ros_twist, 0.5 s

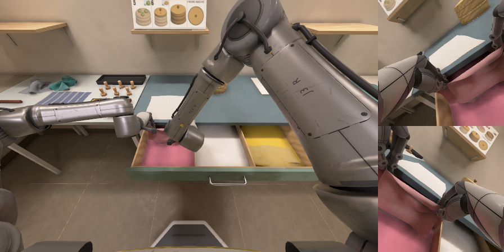R 600 20 795, 40 3 -91, 91 7 40, 0, tips 18 47 133, 25 61 136, 6 59 135, -11 54 131. L 601 206 807, 24 0 -97, -97 -1 -24, 0, tips 18 -48 135, 29 -57 136, 6 -57 136, -11 -51 131. Base. Head 0 46. Camera 136 2 1304, 69 0 -72, 0 -100 0

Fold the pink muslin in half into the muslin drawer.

right_twist: {linear: {x: -0.169, y: 0.001, z: -0.109}, angular: {x: -0.02, y: 0.39, z: -0.09}}
right_gripper: {position: 0.000}
right_thumb: {thumb_x: 0.000, thumb_y: 0.000, thumb_z: 0.000}
right_index: {index_x: 0.000, index_y: 0.000, index_z: 0.000}
right_middle: {middle_x: 0.000, middle_y: 0.000, middle_z: 0.000}
right_ring: {ring_x: 0.000, ring_y: 0.000, ring_z: 0.000}
left_twist: {linear: {x: -0.164, y: 0.004, z: -0.107}, angular: {x: 0.00, y: 0.29, z: 0.00}}
left_gripper: {position: 0.000}
left_thumb: {thumb_x: 0.000, thumb_y: 0.000, thumb_z: 0.000}
left_index: {index_x: 0.000, index_y: 0.000, index_z: 0.000}
left_middle: {middle_x: 0.000, middle_y: 0.000, middle_z: 0.000}
left_ring: {ring_x: 0.000, ring_y: 0.000, ring_z: 0.000}
cmd_vel: {linear: {x: 0.000, y: 0.000}, angular: {z: 0.000}}
head: {pan: 0.00, tilt: 0.00}
